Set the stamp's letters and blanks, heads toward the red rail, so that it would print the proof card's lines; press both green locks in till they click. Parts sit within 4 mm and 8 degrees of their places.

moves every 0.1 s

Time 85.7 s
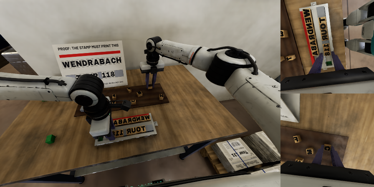C546 R516606371500600500598500519029e562536312 L468606293500600501520501402037e395529281

R490481488500510500500 L491482507500490500500
R480487476500519500500 L482487514500483500500e486492488
R471492464499527500500 L473492521500476500500e482494484
R465494457499530500500 L467495525500473500500e480498482
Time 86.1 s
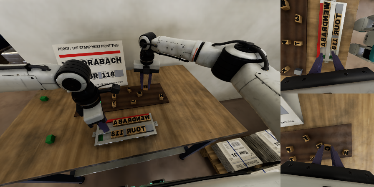C546 R506600358500600501599500486029e565532312 L459600300500600501548501412037e390525276

R461495453499530500500 L464496527500472500500e481500482
R460496452500531500500 L463497527500472500500
R460498452499531501500 L464498527500472500500
R460500452499531501500 L464500528500472500500
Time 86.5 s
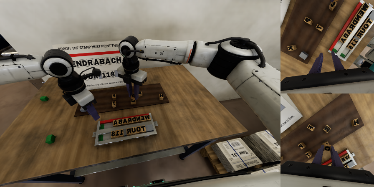C546 R490599340500600501585500448029e560530311 L445599310501600500577500436037e382526268

R461502452499531500500e476494498 L464502528500473501500
R461504452500531500500 L464504527500473501500
R461505453500531501500 L464506527500472501500
R464508455500531501500 L466510526501472500500
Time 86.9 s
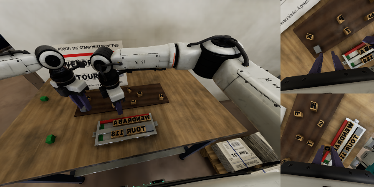C546 R471601316501600501547500412029e547528310 L427601324500600499598500480037e380528266

R468510460499529501500 L470513523501474500500e499502499
R477509472499522501500 L479511516501481501500e502501503
R487505484500514500500 L489506510501488501500
R494502493500507501500 L495503505501494500500
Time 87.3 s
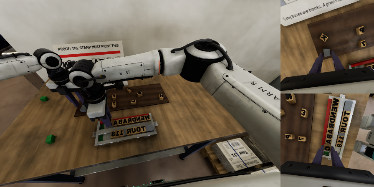C546 R462604305501600501520500402029e537529308 L419606330500600500600500506037e380530266

hold
hold
hold
hold
R500506500500501499500 L500503500
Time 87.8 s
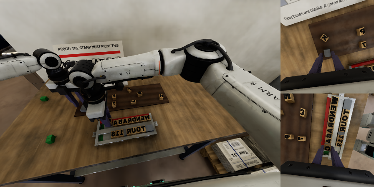C546 R462604305500600500519500402029e537529308 L419606330500600501600500506037e380530266

R501512500499501498500 L501505500
R500513500 L500506500499501501500
R500511500500500500500 L500507500
R501509500 L500509500
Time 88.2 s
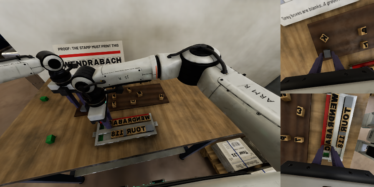C546 R462609305501600499518499402029e536532307 L419608330499600500600501505037e380531267

R502506501 L500510500
R502503501 L500508500
R502502500500500500514 L500506500500500500485
R502501500500500500508
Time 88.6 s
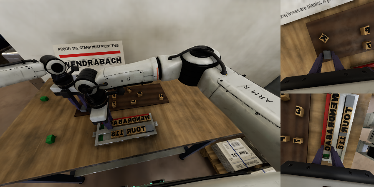C546 R463611305501600500518500402029e537532308 L418612330499600500600501505037e381532267

hold
hold
hold
hold
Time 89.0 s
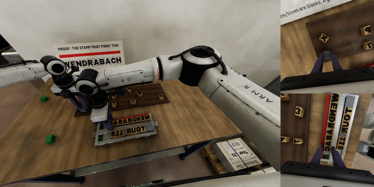C546 R463611305501600500518500402037e537532308 L419612330499600500600501505029e381532267

R500499500 L500498500
R500490500 L500489500
R501481500 L501479500500500500504
R505479503500501500500 L501477500
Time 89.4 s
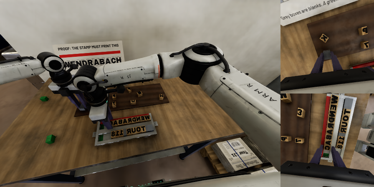C546 R463607305501600500518499402037e537530308 L419607330499600500600501505029e380531267

R512482509500502500500 L501482500500501500500
R526488518500503500500 L504490496500507500500
R538492526500504500500 L511494490500514500500e498494496
R546494531500505500500 L523495478500524500500e498494496
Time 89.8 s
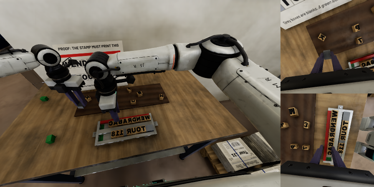C546 R474601312501600500514500401037e549527310 L421602328499600500600501494029e380528266

R550494533500505500500 L535494468499534500500e498496497
R551496534500505500500 L541495462499538500500e500497500
R550498535500505499500 L545497458499539499500e504497504
R550500535500505499500 L546500457499540499500e507498508
